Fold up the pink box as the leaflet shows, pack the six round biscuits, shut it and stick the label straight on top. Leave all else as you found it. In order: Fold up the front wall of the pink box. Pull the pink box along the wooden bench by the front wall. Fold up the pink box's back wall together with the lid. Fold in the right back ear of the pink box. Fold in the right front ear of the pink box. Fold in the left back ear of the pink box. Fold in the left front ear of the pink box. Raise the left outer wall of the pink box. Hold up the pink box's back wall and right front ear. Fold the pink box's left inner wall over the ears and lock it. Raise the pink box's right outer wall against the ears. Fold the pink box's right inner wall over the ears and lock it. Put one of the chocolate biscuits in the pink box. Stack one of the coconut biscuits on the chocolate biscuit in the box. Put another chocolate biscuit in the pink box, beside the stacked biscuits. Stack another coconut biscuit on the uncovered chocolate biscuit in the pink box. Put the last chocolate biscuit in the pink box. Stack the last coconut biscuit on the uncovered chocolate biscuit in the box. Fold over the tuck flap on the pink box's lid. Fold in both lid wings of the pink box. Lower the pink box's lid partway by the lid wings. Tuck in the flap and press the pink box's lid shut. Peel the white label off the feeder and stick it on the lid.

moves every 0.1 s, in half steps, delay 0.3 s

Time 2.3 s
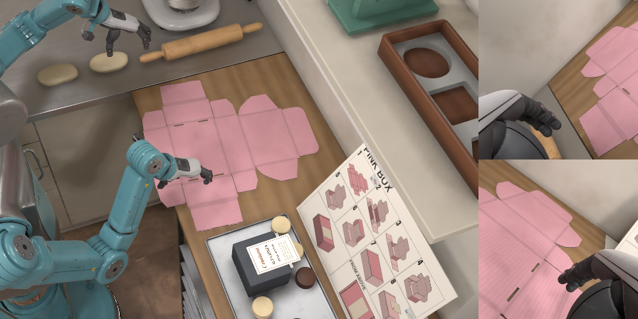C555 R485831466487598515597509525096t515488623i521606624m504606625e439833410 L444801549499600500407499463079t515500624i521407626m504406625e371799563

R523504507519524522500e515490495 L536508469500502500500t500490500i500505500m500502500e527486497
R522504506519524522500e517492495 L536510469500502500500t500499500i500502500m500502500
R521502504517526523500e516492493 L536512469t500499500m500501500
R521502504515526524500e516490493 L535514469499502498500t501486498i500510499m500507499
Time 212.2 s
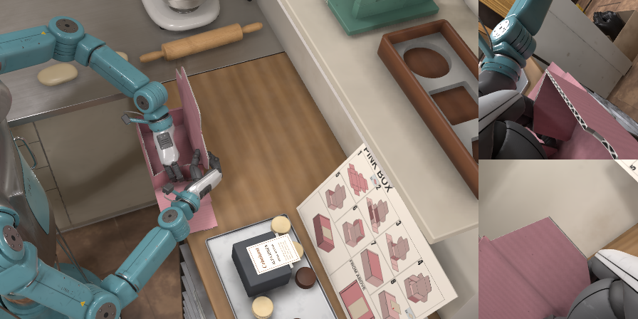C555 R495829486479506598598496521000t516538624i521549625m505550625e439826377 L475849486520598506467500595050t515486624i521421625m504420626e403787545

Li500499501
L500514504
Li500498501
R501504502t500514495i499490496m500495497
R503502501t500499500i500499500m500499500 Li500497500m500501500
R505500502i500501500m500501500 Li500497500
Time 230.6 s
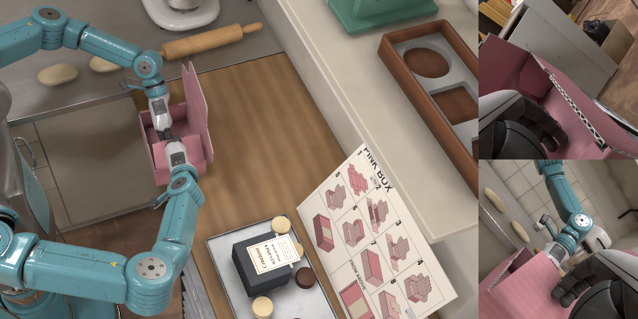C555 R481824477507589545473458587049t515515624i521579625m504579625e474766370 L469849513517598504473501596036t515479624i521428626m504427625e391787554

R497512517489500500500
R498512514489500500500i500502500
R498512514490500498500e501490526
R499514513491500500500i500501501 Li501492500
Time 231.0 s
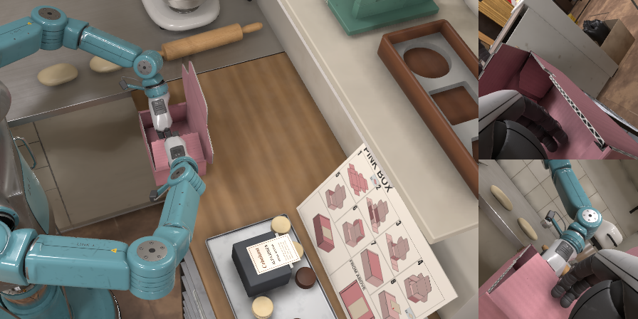C555 R479826480506592538472465589050t515515624i521581625m504579625e475762376 L469849513517598504473501596037t515479624i521428626m504427625e391787554

R499516512491500500500i500500501
R500516509491498500500
R500516509493498499500i500499500
R500520509493500499500 Li500495501
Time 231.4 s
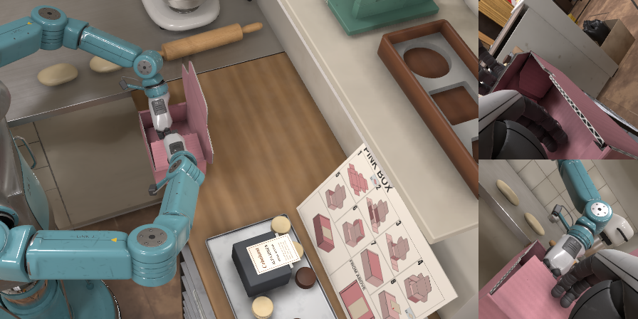C555 R479829483506595532472471591050t515515624i521581626m504579625e475761382 L469849513517598504473501596037t515479624i521427625m504427625e391786553

R501524508490500498500 Lt500496500i500501501m500501500
R501524506487500501500 Lt500494499i500503500m500502500
R502524504485500505500i500500499
R503522501486498504500 Li500502500m500502500
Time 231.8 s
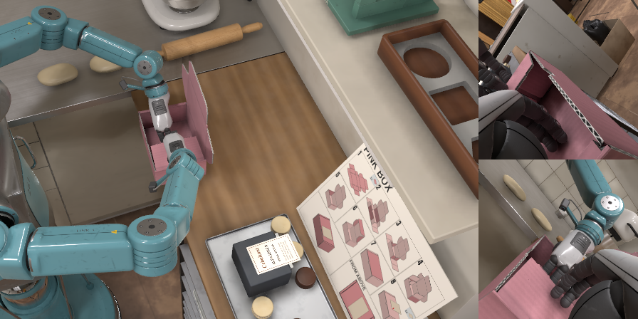C555 R479833484507596525471478593049t515515624i521579626m504579625e475760387 L469849513517598504473501596035t515477624i521428625m504427625e391786553

R503520501490498502500i500499499 Lt500505501i500498501m500499500
R502518499490500502500i500499500 Li500497501
R502518499490500502500
Li501497501
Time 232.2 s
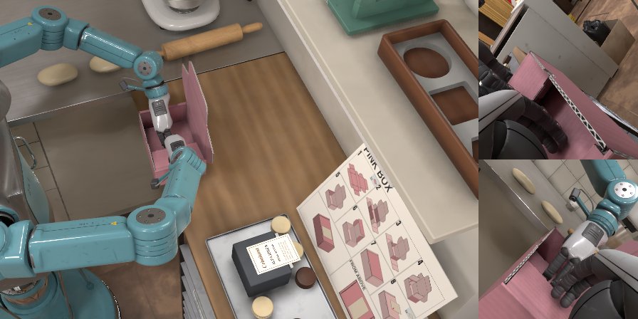C555 R479837484504598518470484594049t515515624i521579625m504579625e474761391 L469849513517598504473501596030t515474623i521430625m504429625e391787553

Lt500503500i501497501
Li501496501
Lt500503500
Lt500501500
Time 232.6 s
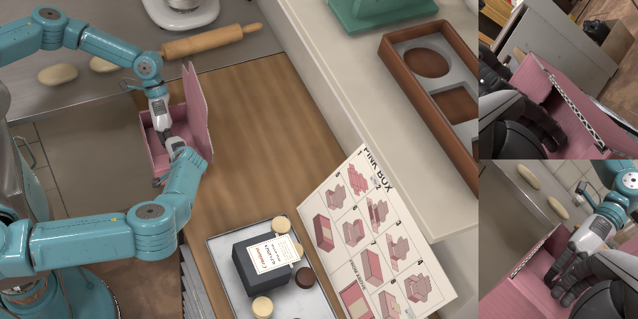C555 R479839484503599514470488595049t515515624i521579625m504579625e474761393 L469849513517598504473501596035t515478624i521429625m504428625e391786553

R502504499t500506500
R504508498496500500500t500511500 Lt500499500i501496501
R503512497493500499500t500506499i500496500m500498500
R504512498493500499500e501506506
R504514498494500501500t500503499i500493500m500495500
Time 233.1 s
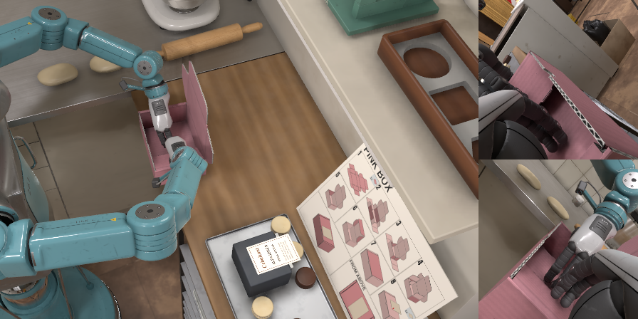C555 R479839483503599514470488595047t515517624i521579625m504579625e474761394 L469849513517598504473501596037t515480624i521428625m504428625e391786553

R505514498492500501500 Li501495501
R504512498493500499500t500504500
R503512497494500501500t500504500i500496500m500497500
R505512496494500501500 Li501495502
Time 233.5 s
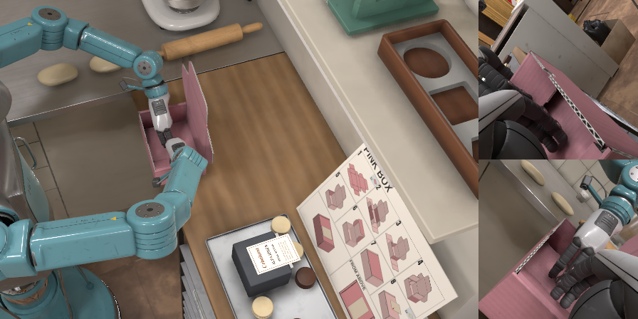C555 R479841483503600508470493595037t515523624i521574625m504575625e474762395 L469849513517598504473501596036t515479624i521428625m504428625e391787554

R505514496495500502500t500504500i500496500m500497500
R505514496494500501500i500496500m500497500
R505514496494500501500t500503500i500496500
R505510496495500502500t500503499i500496499m500497499 Li500494501
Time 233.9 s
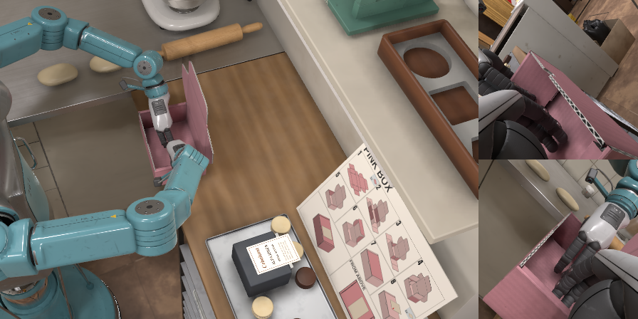C555 R480843482503600504470497595032t515526624i521572625m504573625e474763397 L469849513517598504473501596036t515479624i521428625m504428625e391787554

Rt500503499i500495499
R502504499t500504499i500495499m500497500
Rt500504499i499495499
Rt500505499i499495499m500497500 Li501494500
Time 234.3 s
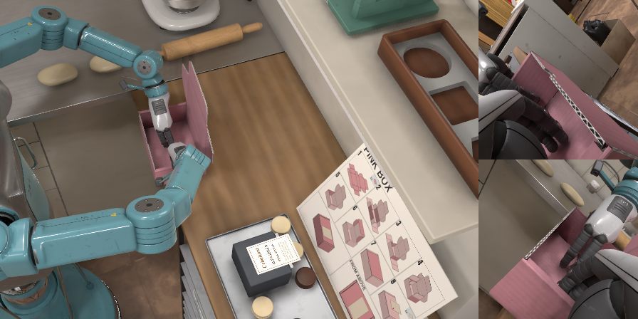C555 R480845481502600501470500595025t516529623i521569625m504570625e473764398 L469849513517598504473501596036t515479624i521428626m504428625e391787554

Rt501506499i499494499m500497499
Rt501507499i500493499
Rt501508498i500492498m500496499
Rt501507498
Ri500493498
R503502497t501511497i500491498m500495499
R503502497503500501500t501513497i500490498
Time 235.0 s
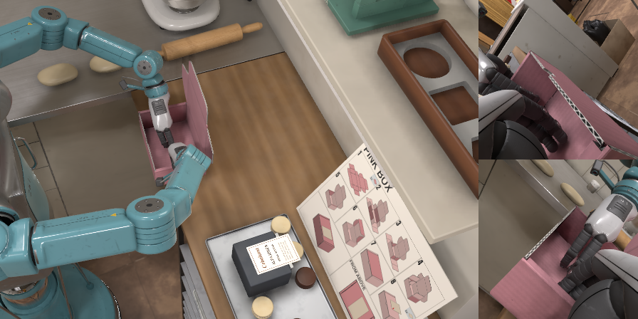C555 R480845481502600501470500595021t515531623i521567625m504568625e473764398 L469849513517598504473501596037t515479624i521427625m504428625e391787554

R503502497505500502500t501514496i499489497m500495498
R505502496505500502500t501514496i499488497m500494498
R505502496503500503500t501515495i499487496m500493498
R504502494503500503500i500486496
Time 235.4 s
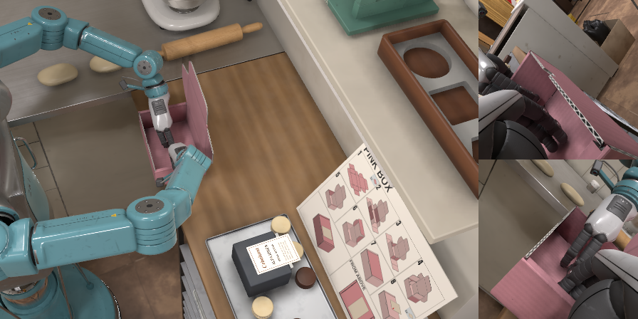C555 R480845481501600503470498595020t516532623i521567625m504567625e474764396 L469849513517598504473501596037t515479624i521427625m504428625e391787554

R504502494503500503500t502516495i500485496m501492498
R504502494503500503500t502517494m501491497
Rt502518494i499484495 Li501497501
R502502499
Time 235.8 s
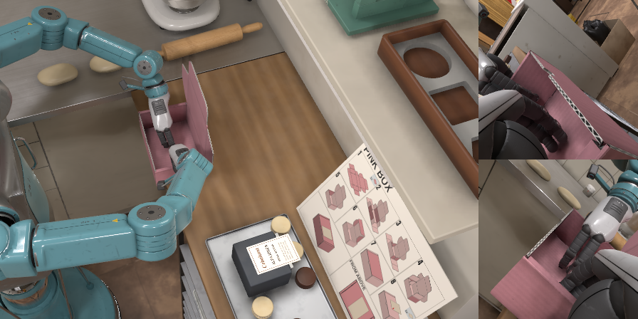C555 R480845480499600505470495595019t515533623i521567625m504567625e474766394 L469849513517598504473501596038t515479624i521426625m504428625e391787554

Rt502519492i499483494
Rt502520492i499482494m500490496 Li500498501
Rt502521491
Li500499501
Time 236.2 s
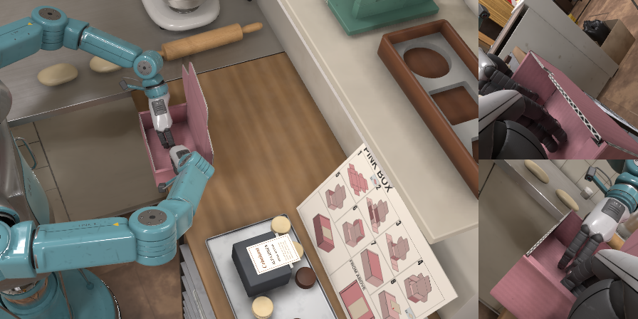C555 R480845480498600506470493595018t516533623i521566625m504567625e474767393 L469849513517598503473501596038t515479624i521426625m504428625e391787554

Rt502524491i499481494m500490497
Rt503524490i499482494
Rt503525490i499483494m500492498
Rt503524489i499486494m501493498 Li501497501
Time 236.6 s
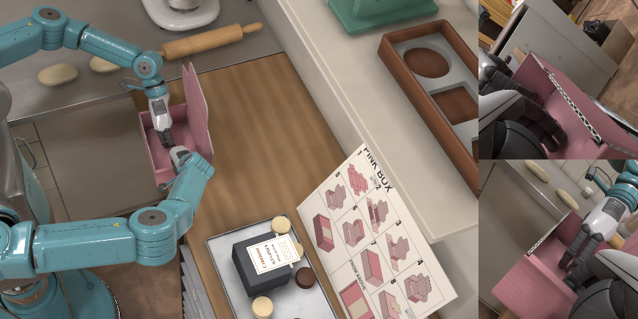C555 R481845479498600506470494595011t515536622i521561624m504562624e474767393 L469849513517598503473501596037t515479624i521427626m504428625e391787554

Rt503525489i499484494m501493498
Rt503526488i499483493m501492497
Rm500492497
Rt502520492i500487495m500494498 Li501497500
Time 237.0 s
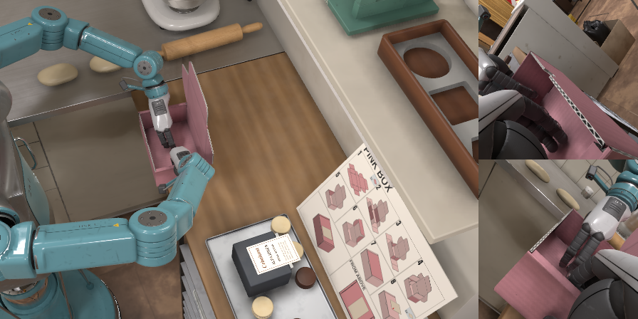C555 R481845479498600506470494595004t515539622i521558624m505558624e474767393 L469849513517598503473501596036t515479624i521428626m504428625e391787554

Rt502515494i500491496m500496498
R500500504499500498500t501512496i500493498m500497499
R498502505495500498500t501509497i499495498m500498499
R499504507490500498500t501508498i500496499
R499506507488500497500t501507498i500497499m500499499
R501506506488500497500t500506498i500498499
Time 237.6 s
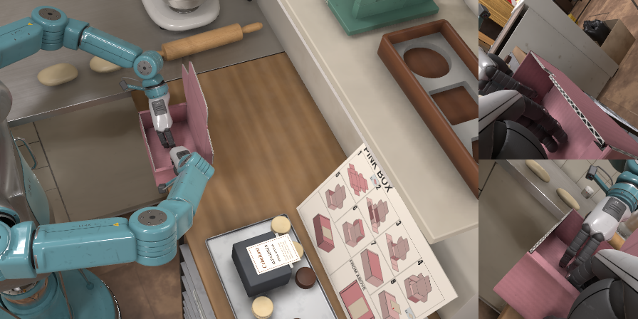C555 R481845479499600505471495595005t515538623i521558624m504558624e474766394 L469849513517598504473501596037t515479624i521427625m504428625e391787554

R500506504488500497500
R500506504489500496500t500505498m500500501
Rt500506498i500499500
hold
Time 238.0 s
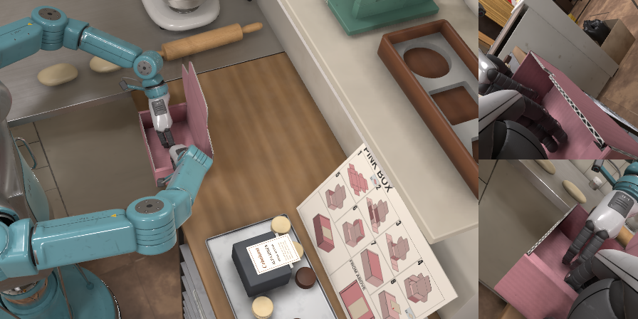C555 R481846479501600496471504596006t516537623i521558624m504558623e473763399 L469849513517598504473501596037t515479624i521427625m504428625e391787554

Rm500499499
Li500498501
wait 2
Rt501510497i500495499m500497499 L497486503
R502500504t501515495i500492498m500495498 L497458503
Re501508497 L501434502i501500500
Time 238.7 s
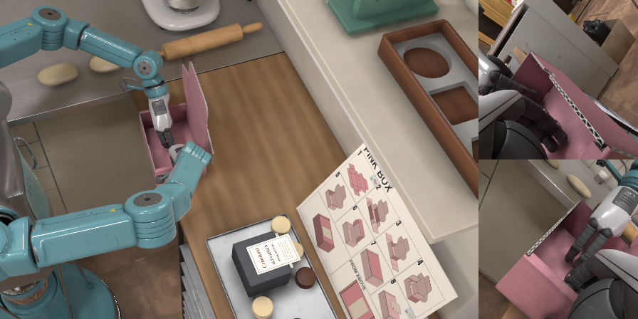C555 R481846479503600494471507595006t515537623i521558624m504559624e473762400 L469849513517598504473501596037t515479624i521428625m504428625e391787554

Rt501515495i499492497 L498430501i500502499
Ri499491497m500494498 L498430501e500464511
R500500500 L498432501
R505500496 L488442512497494499500
